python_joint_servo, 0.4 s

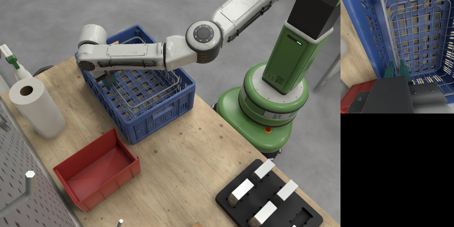R joints -8 74 82 51 -75 -89 51, 896 -227 150, -7 1 -100, -100 7 7, 17. Torso joints 604. Camera 1144 410 971, -34 -41 -84, -77 64 0
arm.servo_j([-0.141, 1.289, 1.438, 0.890, -1.310, -1.552, 0.898])
arm.gripper.move(0.017)
torso.move(0.604)

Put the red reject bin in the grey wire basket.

arm.servo_j([-0.178, 1.346, 1.391, 0.942, -1.322, -1.618, 0.845])
